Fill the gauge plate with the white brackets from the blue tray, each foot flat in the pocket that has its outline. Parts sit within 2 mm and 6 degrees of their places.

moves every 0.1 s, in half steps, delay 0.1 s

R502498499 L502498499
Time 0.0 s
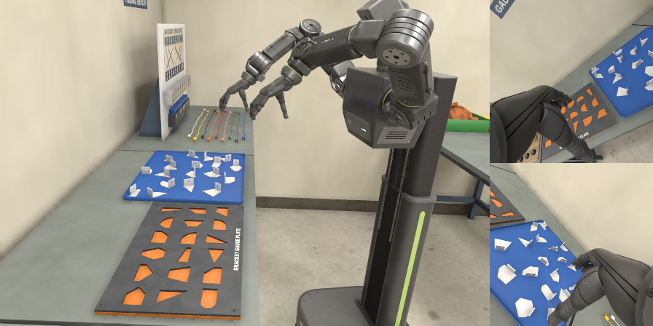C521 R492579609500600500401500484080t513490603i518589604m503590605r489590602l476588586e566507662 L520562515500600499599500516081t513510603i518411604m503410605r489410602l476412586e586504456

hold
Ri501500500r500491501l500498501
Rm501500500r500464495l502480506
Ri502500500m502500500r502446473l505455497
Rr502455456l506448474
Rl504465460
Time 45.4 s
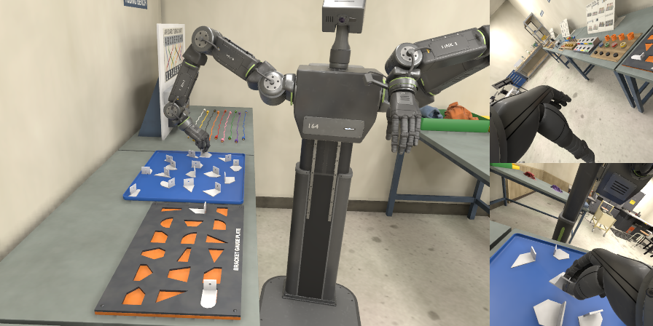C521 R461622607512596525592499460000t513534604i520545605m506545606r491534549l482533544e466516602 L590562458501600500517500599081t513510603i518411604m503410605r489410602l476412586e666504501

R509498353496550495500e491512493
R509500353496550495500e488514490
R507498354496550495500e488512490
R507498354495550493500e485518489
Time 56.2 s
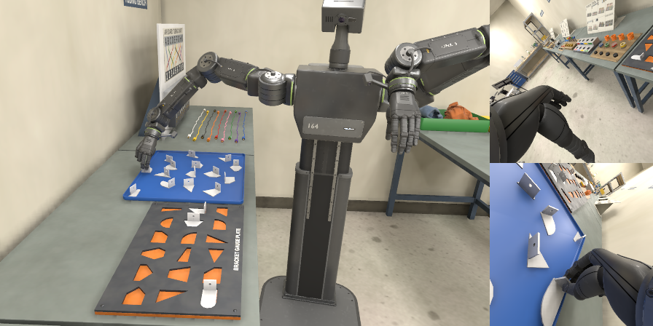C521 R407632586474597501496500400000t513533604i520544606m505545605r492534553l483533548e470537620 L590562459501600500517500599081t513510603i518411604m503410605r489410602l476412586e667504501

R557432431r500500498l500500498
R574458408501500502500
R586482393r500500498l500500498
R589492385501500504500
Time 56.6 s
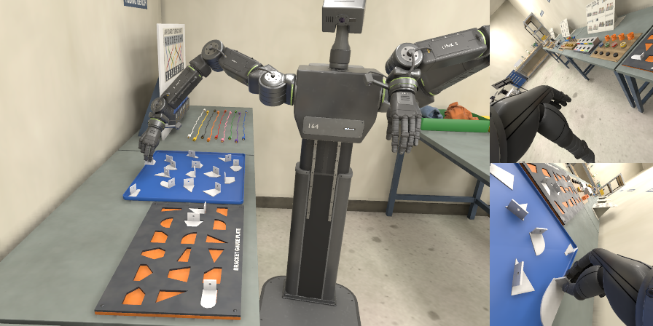C521 R416622575474596501496500400000t513533604i519544606m505544605r492534551l482533546e474527620 L590562459501600500517500599081t513510603i518411604m503410605r489410602l476412586e667504501

R593496384
R594498386501500504500t501513495r500501498l500501499
R595498385
R595498385501500502500
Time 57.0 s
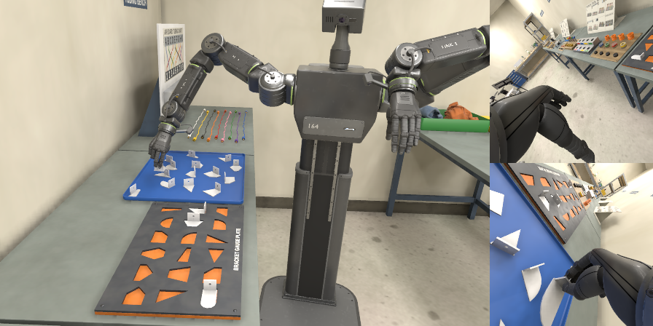C521 R430622557472596503495501400000t513533604i519544606m505544605r492534549l482533544e472522615 L590562458501600500517500599081t513510603i518411604m503410605r489410602l476412586e666504501

R595498385503500501500
R594498386503500503500r499501499l500501499
R594498386
R594498386501500504500
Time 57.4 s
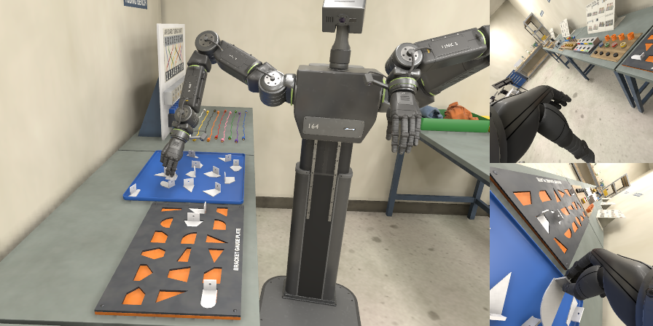C521 R444622538470595504495503400000t512533604i519544605m505544605r492535548l482534543e465522605 L590562458501600500517500599081t513510603i518411604m503410605r489410602l476412586e666504501

R594498386
R594498387501500502500
R594498387501500502500
R594498387501500504500
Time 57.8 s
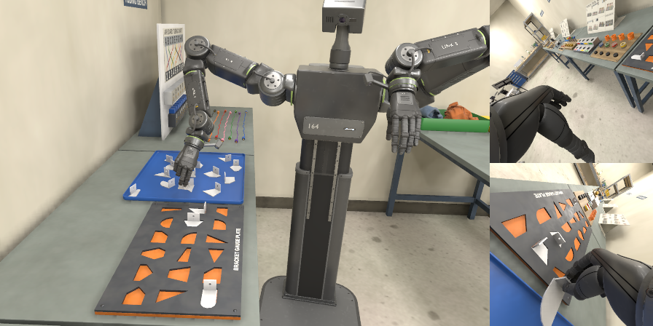C521 R459622519469595505495504400000t512533604i519544605m505544605r491536547l482535543e455531592 L590562458501600500517500599081t513510603i518411604m503410605r489410602l476412586e666504501

R594498387501500504500
R594498387503500503500
R594498387
R591500391503500503500
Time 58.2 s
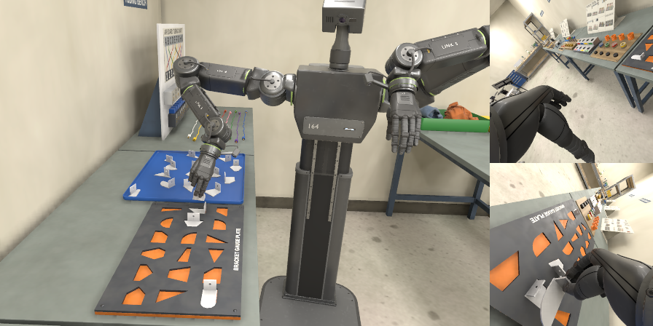C521 R473622501467594507494505400000t512533604i519544605m505544605r491536547l482535543e449552576 L590562458501600500517500599081t513510603i518411604m503410605r489410602l476412586e667504501

R581512403
R567526421
R545538449
R525544476
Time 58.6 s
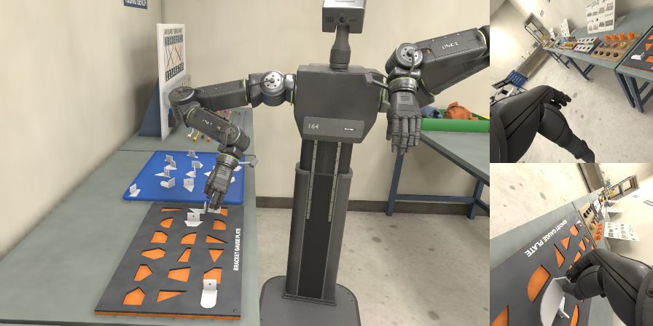C521 R485624486467594509494507400000t512533604i519544605m505544605r491536547l482535543e452570560 L590562458501600500517500599081t513510603i518411604m503410605r489410602l476412586e667504501

R512534491
R504520499498500501500
hold
hold
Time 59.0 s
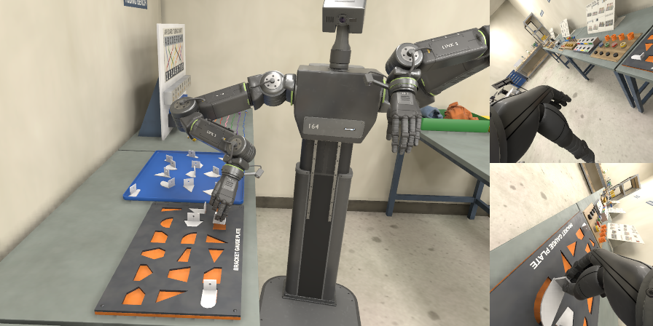C521 R487630483466594508494506400000t512533604i519544605m505544605r491536547l482535543e453574559 L590562458501600500517500599081t513510603i518411604m503410605r489410602l476412586e667504501

hold
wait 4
R503502501502496499500
R503506501502492499500
R503510501501492497500
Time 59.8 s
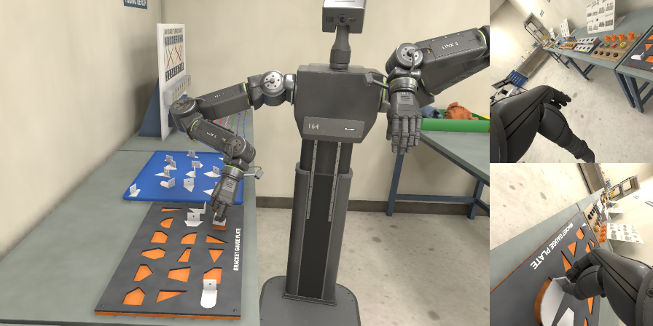C521 R487630483466594508495507400000t512533604i519544605m505544605r491536547l482535543e453574559 L590562458501600500517500599081t513510603i518411604m503410605r489410602l476412586e667504501

R503512501502494499500
R501514502
R503514501
R504510500
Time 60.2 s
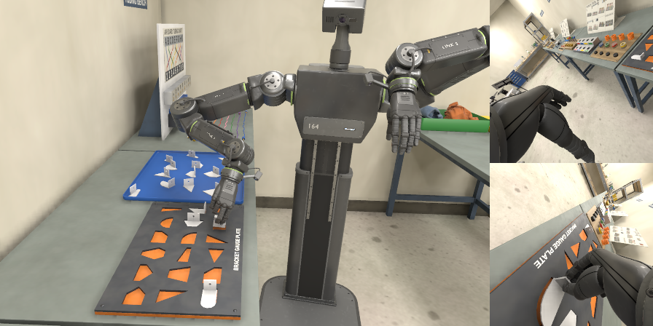C521 R487632483467594508498507400000t512533604i519544605m505544605r491536547l482535543e453574559 L590562458501600500517500599081t513510603i518411604m503410605r489410602l476412586e667504501

R506504498499500498500
R504500499496500495500m500495498
R502500499495500493500
R499500503494500489500
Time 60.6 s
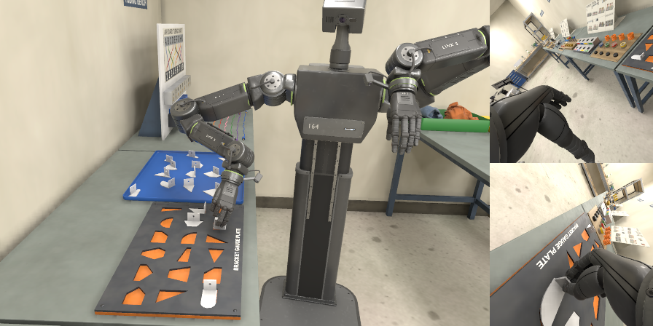C521 R488634483468594507498507400000t512533604i519544605m505545605r491536547l482535543e453575559 L590562458501600500517500599081t513510603i518411604m503410605r489410602l476412586e667504501

R500500504494500489500
R498502507494500489500
R498504507495500491500
R498504507
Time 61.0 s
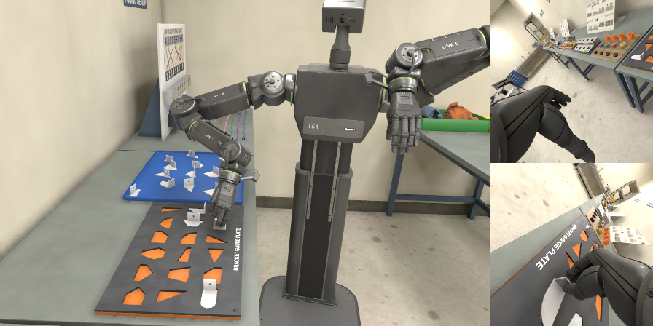C521 R487634483473596504499504400000t512533604i519544606m505544605r491536547l482535543e452573562 L590562458501600500517500599081t513510603i518411604m503410605r489410602l476412586e667504501

R498500505497500497500
hold
R501498504
hold
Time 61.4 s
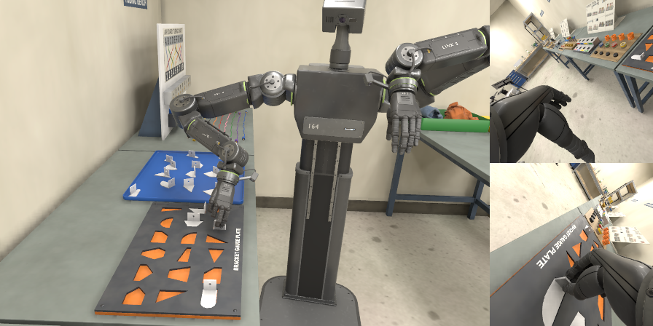C521 R487635483475597502499502400000t512533604i519544606m505545605r491536547l482535543e452572563 L590562458501600500517500599081t513510603i518411604m503410605r489410602l476412586e667504501

hold
Rt500507498i500496499m500497499
Rt500499500i500499500m500499500
Ri500501500m500501500
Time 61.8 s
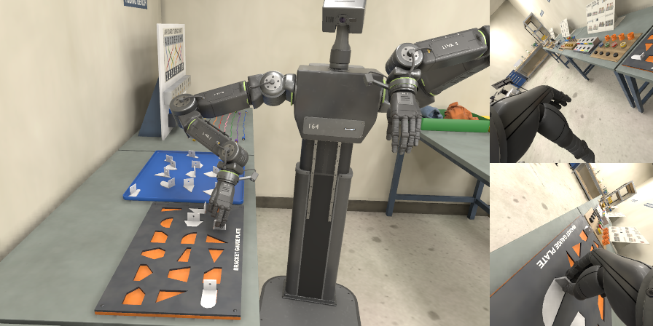C521 R487634483475597502499502400000t512532604i520545606m505545606r491536547l482535543e452572563 L590562458501600500517500599081t513510603i518411604m503410605r489410602l476412586e667504501

Rt500498500i499501500m500502500
R501500502t500498500i500502500
Rt500497500i500503500m500503500
Rt500492500i501512500m500508500r500500501l500500502
Ri500509499m500508499r500498505l500499503
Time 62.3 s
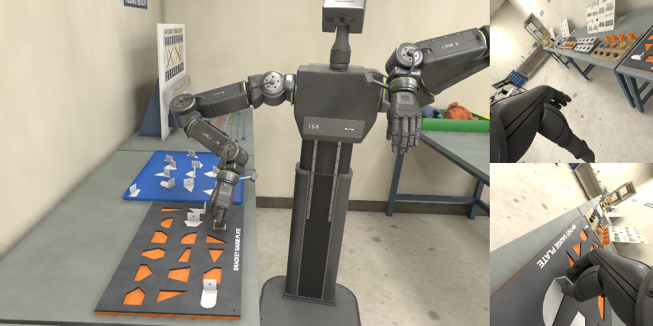C521 R487635484475597502499502400008t512529604i520550606m505550606r491536547l482535543e452572563 L590562458501600500517500599081t513510603i518411604m503410605r489410602l476412586e667504501

Rl501497504
Rm500503500r500499503l501498504
Rr500500502l500500503
Rr500500502l500500502
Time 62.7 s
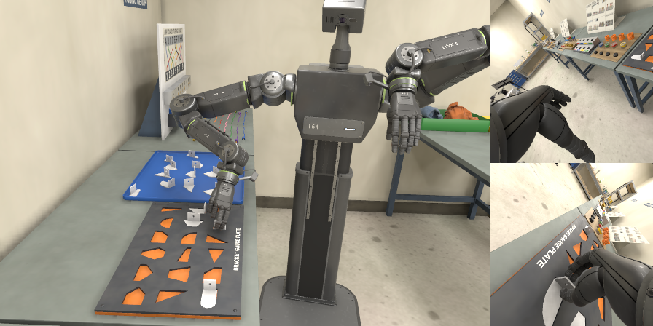C521 R487635483475597502499502400020t512524604i520556605m505556605r491534552l482533548e452572563 L590562458501600500517500599081t513510603i518411604m503410605r489410602l476412586e667504501

hold
Rr500500502l501500501
R501486504l501500501
R500464504r500500502
R489446521499494498500l500500501
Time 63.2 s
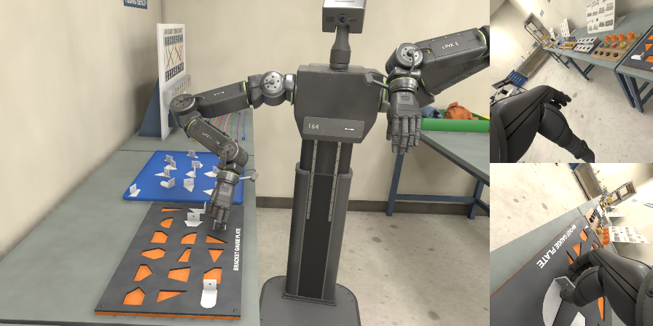C521 R487634484475597502499502400020t512523604i520556605m505556605r491534555l482533549e452571563 L590562458501600500517500599081t513510603i518411604m503410605r489410602l476412586e667504501

R468444551500486496500
R449456581500474494500
R433474606501464491500
R426488620502456489500
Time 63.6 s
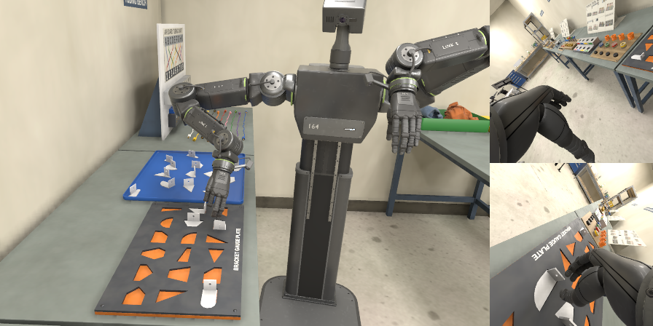C521 R482626491477597500507502400020t512523604i520556605m505556605r491534556l482533550e449554575 L590562458501600500517500599081t513510603i518411604m503410605r489410602l476412586e667504501

R421494626503452486500
R420496627503450486500
R418494623501450487500
R417494621502450489500
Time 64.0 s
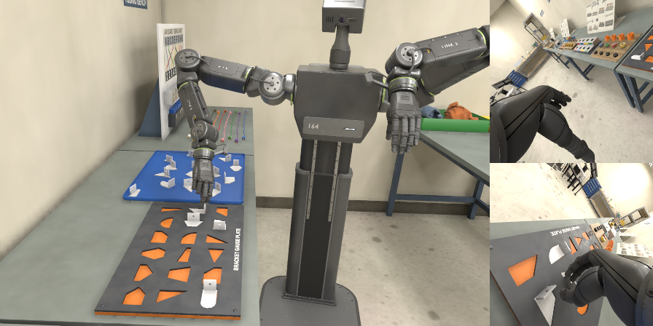C521 R470626511484599497533502406020t512523604i520556605m505556605r491534556l482533550e454527585 L590562459501600500517500599081t513510603i518411604m503410605r489410602l476412586e667504501

R417494619503450490500
R420494622507448489500
R421496624508448488500
R420496628510448488500
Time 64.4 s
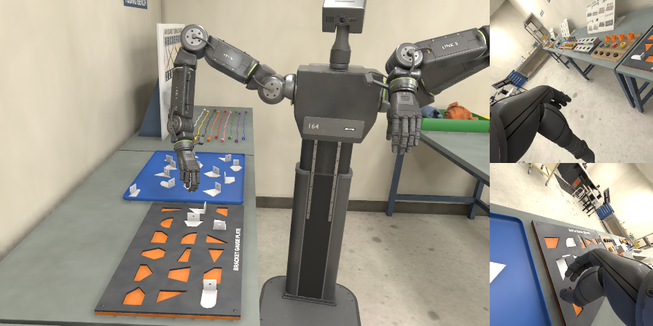C521 R457625529491599494558500418020t512523604i520556605m505556605r491534556l482533550e459514575 L590562458501600500517500599081t513510603i518411604m503410605r489410602l476412586e667504501

R421496630511448489500
R425498625512452491500
R430498614510458492500
R443506592509468495500
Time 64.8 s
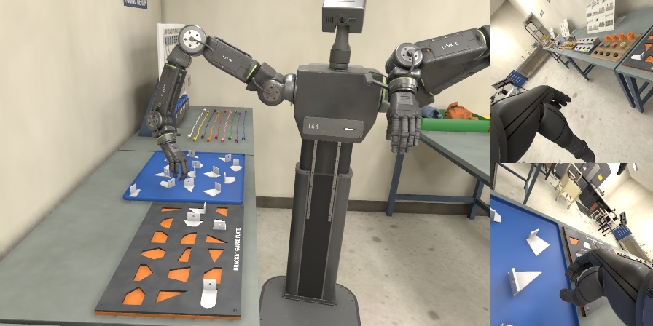C521 R444625548498600497578500437020t512523604i520556605m505556605r491534556l482533550e457516572 L590562458501600500517500599081t513510603i518411604m503410605r489410602l476412586e667504501

R461518566
R480524542504490499500
R491518522
hold
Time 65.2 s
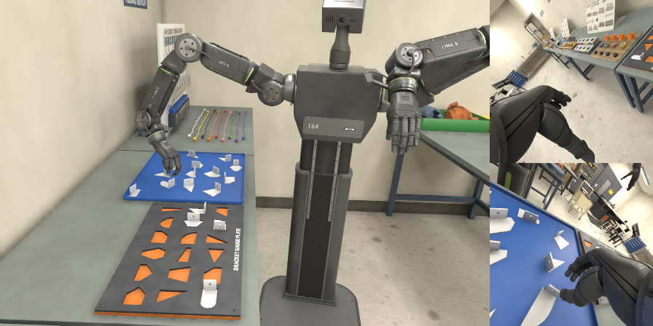C521 R438628558500600499584499446020t512523604i520556605m505556605r491534556l482533550e454522572 L590562458501600500517500599081t513510603i518411604m503410605r489410602l476412586e667504501

hold
hold
hold
R501512502501498502500t500505500i500496500m500495500
R500524500
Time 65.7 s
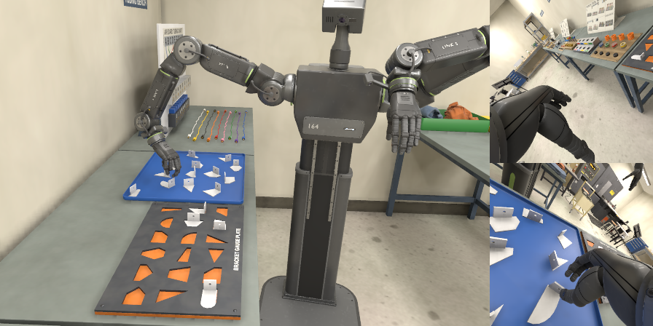C521 R438628559500600500584500446020t512523604i520556605m505556605r491534556l482533550e454522572 L590562458501600500517500599081t513510603i518411604m503410605r489410602l476412586e667504501

R502534499i500496500m500495500
R503534501t500504500i500496500m500494500
R503528501t500504500i500496500m500495500
R503520501t500504500i500496500m500494500
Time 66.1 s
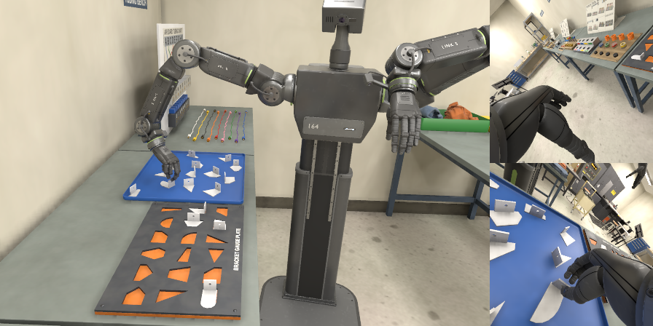C521 R437634559500600500585500447008t512529604i520551605m505549606r491534556l482533550e453527573 L590562458501600500517500599081t513510603i518411604m503410605r489410602l476412586e667504501

R503510501t500504500i500495500m500494500
Rt500504500i500495500
Rt501500500i500495500m500499499
Rt500502500m500497499
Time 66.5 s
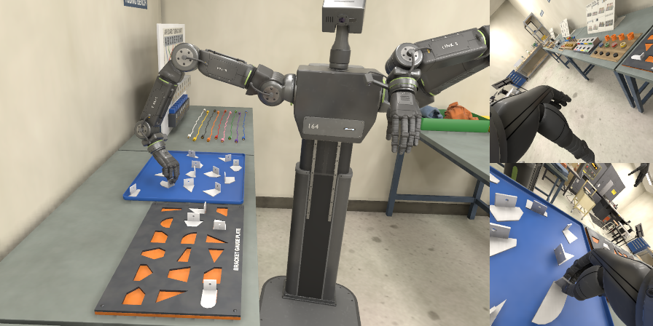C521 R437635559500600500585500447001t512532605i520546605m506545606r491534556l482533550e452528573 L590562458501600500517500599081t513510603i518411604m503410605r489410602l476412586e667504501

Rt501507498i499499499m499495498r500500499l500500499
R501496502t501513496i499497498m499493497r500500497l500500498
R503476501t502515494i499496497m499492496l501500498
R503452497500502500500t501514494l501500498
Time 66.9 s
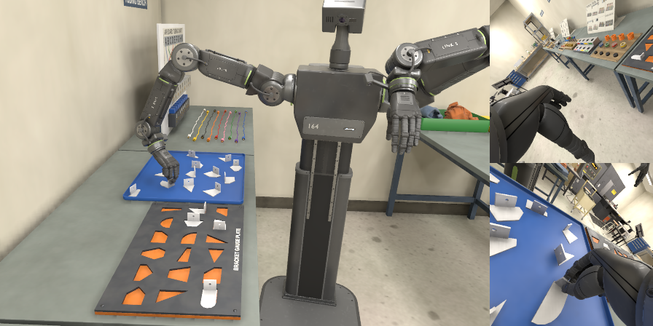C521 R437635559500600500585500447000t513533605i520545605m505544606r491534554l482533549e452527573 L590562458501600500517500599081t513510603i518411604m503410605r489410602l476412586e667504501

R512428474501506502500t501514494i499493497m499492496r500500498l501501498e524436478
R520416445501512502500r500500498
R531434411499524503500i498494498r500500498l500500498
R539460383499536503500
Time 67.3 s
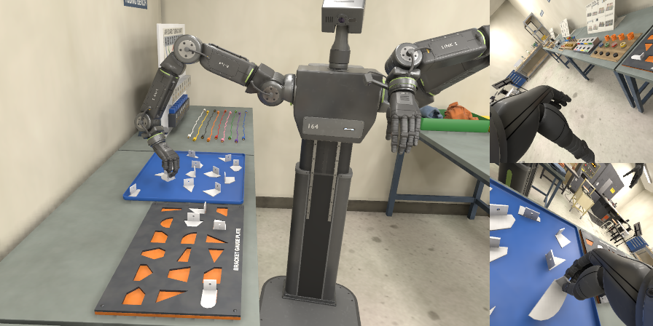C521 R439625554499600501583501444000t513533604i520544605m504543606r492534552l482534547e457517570 L590562458501600500517500599081t513510603i518411604m503410605r489410602l476412586e667505501

R544482368499544503500r500500498l500500498
R546492361500548504500
R549496358498550505500
R550496355498552505500t500514495r500501498l500501498
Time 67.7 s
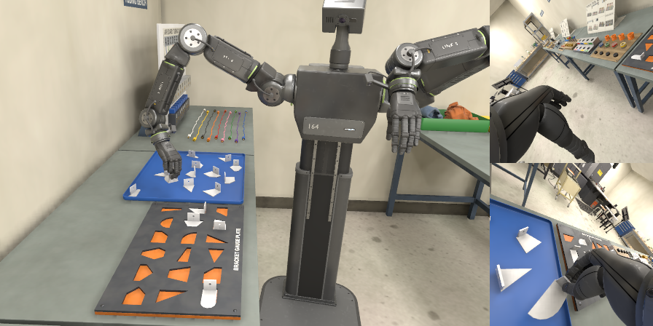C521 R445622533497600502568503426000t513533604i519545605m504543606r492534550l482533545e459513566 L590562458501600500517500599081t513510603i518411604m503410605r489410602l476412586e667504501

R550496355498552505500
R548496356500552504500
R547496354500550506500
R547496354500550506500
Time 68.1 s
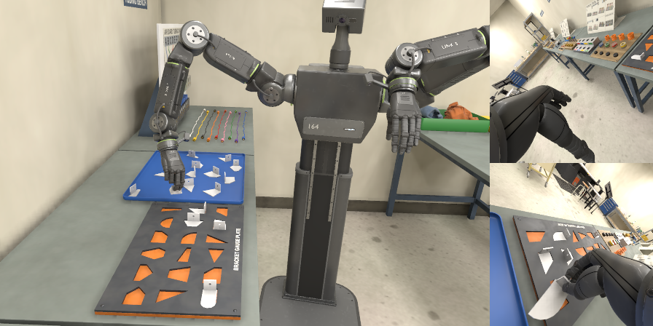C521 R453622510494600503544505411000t512533604i519545605m504543606r492535548l482534543e459513560 L590562458501600500517500599081t513510603i518411604m503410605r489410602l476412586e667504501

R549496353498550507500r500501499l500501500
R547496354498552507500
R546496356500552504500
R545498359500550504500
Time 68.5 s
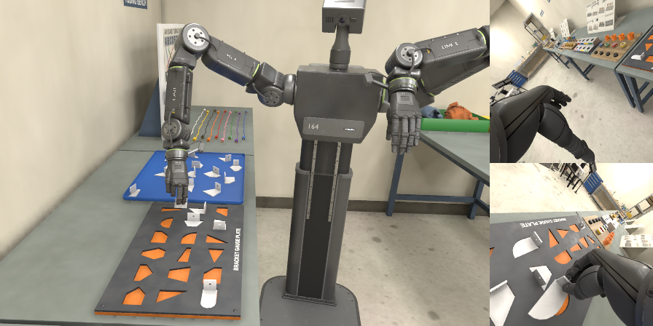C521 R460622486492599506518508402000t512533604i519545605m504543606r492535547l482535543e460517547 L590562458501600500517500599081t513510603i518411604m503410605r489410602l476412586e667504502

R542510375499540503500
R538524396499530503500
R525538431
R514546463
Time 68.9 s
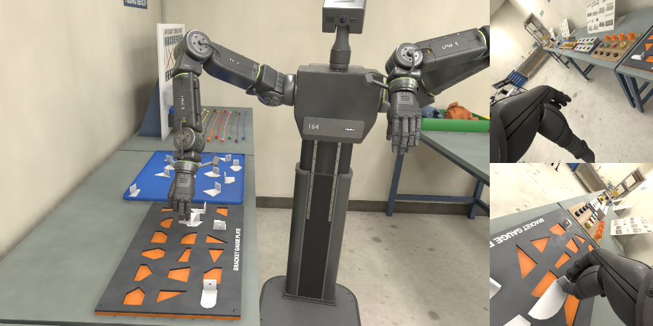C521 R465624469491599509499509400000t512533604i519545605m504543606r492535547l481535543e463521536 L590562458501600500517500599081t513510603i518411604m503410605r489410602l476412586e667504502

R505536485
Rt499514495m500493497r500501500
R498506501
R499500503498502501500
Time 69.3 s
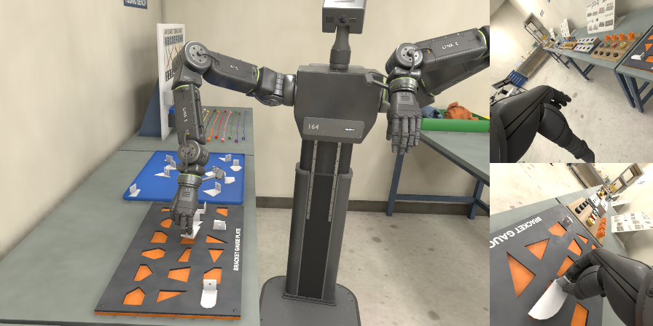C521 R467630464492599509495509401000t512533604i519545605m504543606r492536547l482535543e462528532 L590562458501600500517500599081t513510603i518411604m503410605r489410602l476412586e667504502

R501498502
hold
hold
hold
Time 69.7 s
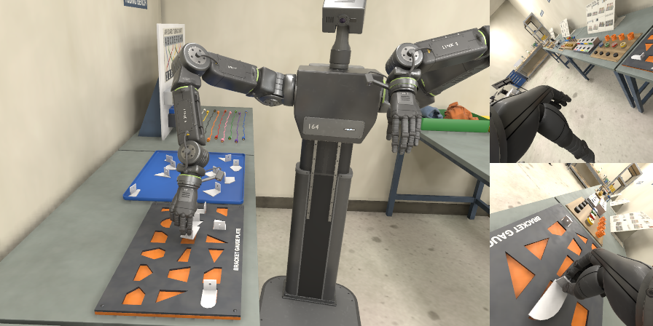C521 R467630464491599509494508400000t512533605i519545605m504543606r492536547l482535543e461529532 L590562458501600500517500599081t513510603i518411604m503410605r489410602l476412586e667504502

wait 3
R503500501500490500500
R503502501501482502500
R503504501501476502500
R504506500501474502500
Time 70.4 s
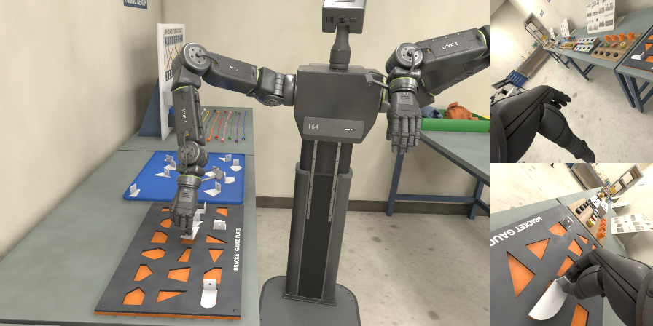C521 R467630464491599508498508400000t512533605i519545605m504543606r492536547l482535543e461528532 L590562458501600500517500599081t513510603i518411604m503410605r489410602l476412586e667504502

R504508500501478502500
R503510501
R503512501
R503514501
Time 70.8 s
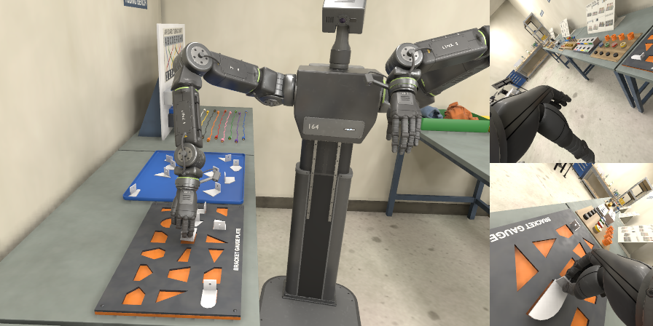C521 R467632463489599508511509401000t512533605i519545605m504543606r492536547l482535543e463528529 L590562458501600500517500599081t513510603i518411604m503410605r489410602l476412586e667504502

R504510500500498500500
R506504498
R504500499497500497500
R501500502495500493500
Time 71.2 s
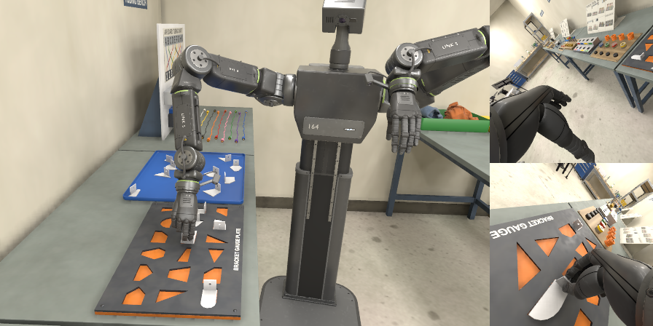C521 R468634463489599508512509401000t512533605i519545605m504543606r492536547l482535543e463530529 L590562458501600500517500599081t513510603i518411604m503410605r489410602l476412586e667504502

R499500503492500490500t498514494m500493496
R498502505492500490500
R496504506494500489500
R497504508495500491500
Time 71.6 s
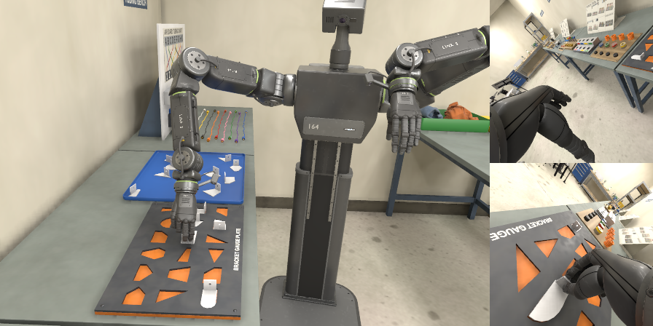C521 R467634463494600504512505401000t511533604i519545605m505543606r492536547l482535543e460533532 L590562458501600500517500599081t513510603i518411604m503410605r489410602l476412586e667504502

R498502507495500493500
hold
hold
hold
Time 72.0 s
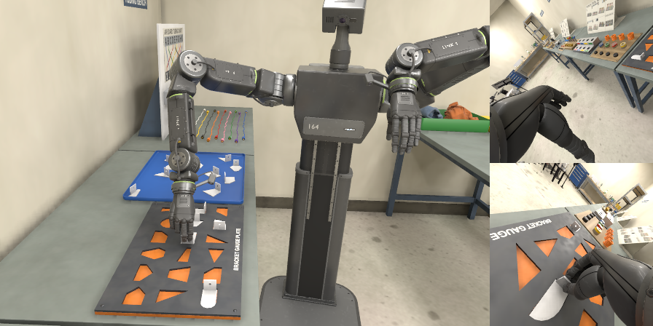C521 R467635463497600502512502401000t511533604i519545605m505543606r492536547l482535543e458534534 L590562458501600500517500599081t513510603i518411604m503410605r489410602l476412586e667504502

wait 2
Rt499511496i500496498m500494497
Rt500504499i500499500m500498499
Rt500499500i500501500m500501500
Rt500499500
Rt499498500i500502500m500502500
Rt499498500i500502500m500502500
Rt500494500i500506500m500507500r500499501l500499501
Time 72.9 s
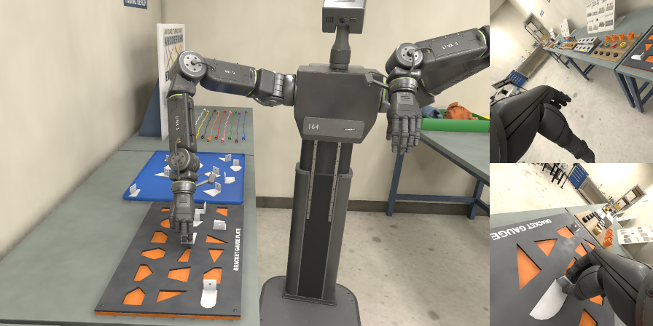C521 R467635464497600502512502401003t511531605i519547605m505545606r492536547l482535543e458534535 L590562458501600500517500599081t513510603i518411604m503410605r489410602l476412586e667504502

Rt501492500i500509500m500511499r500500503
Ri500507500m500509499r500498505l500499502
Rr500499503l501499505
Rr500498504
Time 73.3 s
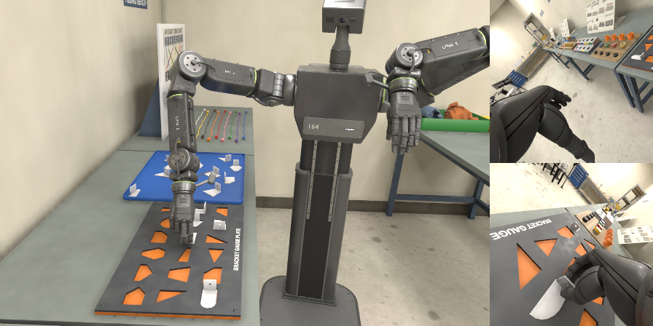C521 R467635464497600502512502401019t512524605i519555605m505555605r492535551l481534545e458534535 L590562458501600500517500599081t513510603i518411604m503410605r489410602l476412586e667504502

Ri501500500l500500503
hold
Rr500500502l500500501
R503494501l501499502
R501474502
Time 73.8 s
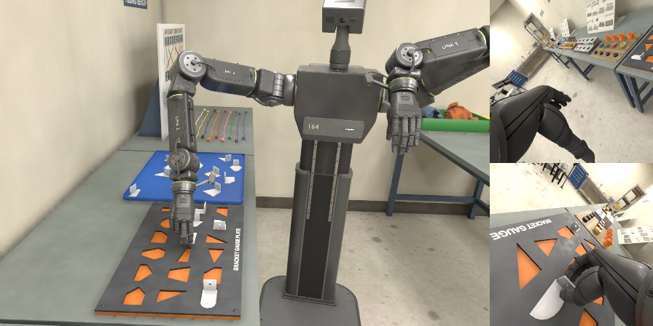C521 R467635464497600502512502401020t512523605i520555605m505556605r492533554l482534549e458534535 L590562458501600500517500599081t513510603i518411604m503410605r489410602l476412586e667504502

R495452508
R473442531501506502500
R448446560500514504500
R425462590500522506500
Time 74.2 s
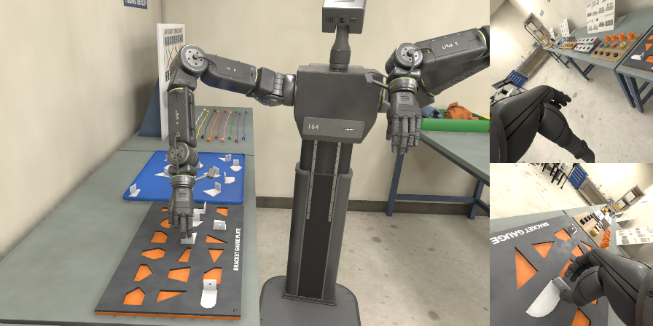C521 R465628466497600502511502401020t512523605i520555605m505556605r492534555l482533550e459527538 L590562458501600500517500599081t513510603i518411604m503410605r489410602l476412586e667504502

R411480609500530506500
R409494622500534506500
R413500627501536508500
R423502630501536508500
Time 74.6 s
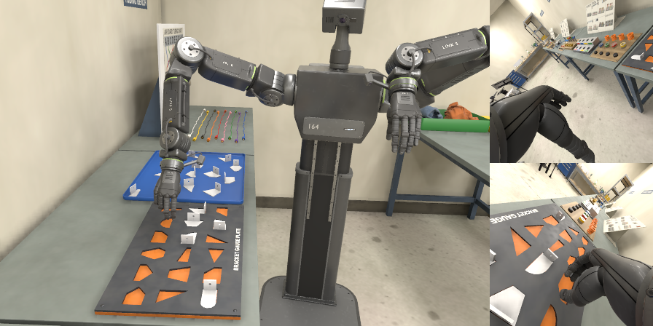C521 R450625482494600501495501400020t512523605i520555605m505556605r492534555l482533550e453526559 L590562458501600500517500599081t513510603i518411604m503410605r489410602l476412586e667504502

R431502633502536510500
R438504637504536509500
R442504642504536509500
R447504644503536507500
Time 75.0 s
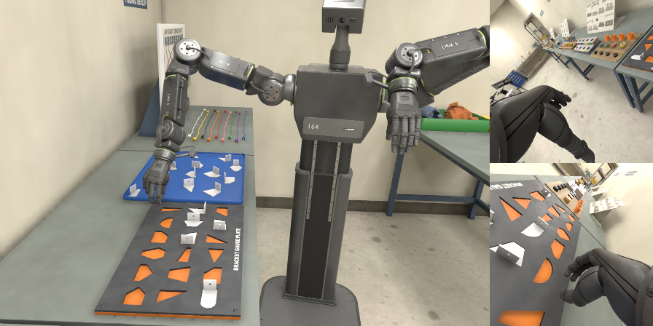C521 R438625503490599503475501403020t512523605i520555605m505556605r492534555l482533550e453527578 L590562458501600500517500599081t513510603i518411604m503410605r489410602l476412586e667504501

R451502649503536507500
R459500652503536507500
R466500654505538509500
R475500655505538509500
